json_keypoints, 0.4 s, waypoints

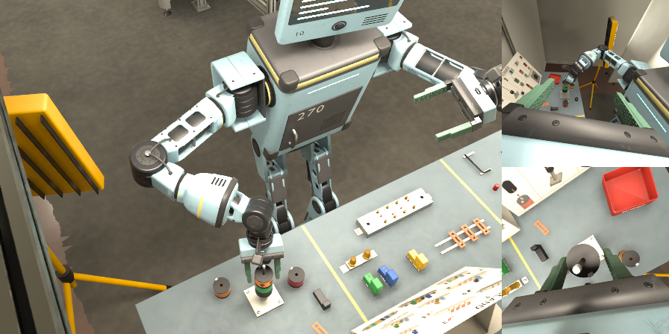R 446 -398 155, 36 -12 -92, -32 -95 0, 66. L 442 25 572, -25 -91 -34, -96 27 -1, 110. Base. Camera 918 -649 1376, -54 25 -80, 45 89 -2
{"right": {"points": [402.7, -383.7, 265.4, 459.9, -357.6, 154.5, 432.7, -438.9, 154.5]}, "left": {"points": [471.7, 133.4, 612.8, 379.5, 42.0, 571.0, 504.7, 7.3, 572.6]}, "base": [0.0, 0.0, 0.000]}

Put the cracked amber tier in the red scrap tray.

{"right": {"points": [412.1, -386.2, 265.2, 469.7, -360.3, 154.5, 442.5, -441.6, 154.5]}, "left": {"points": [472.0, 133.3, 613.7, 379.2, 42.2, 572.2, 504.3, 6.9, 573.5]}, "base": [-0.2, -0.2, 0.000]}
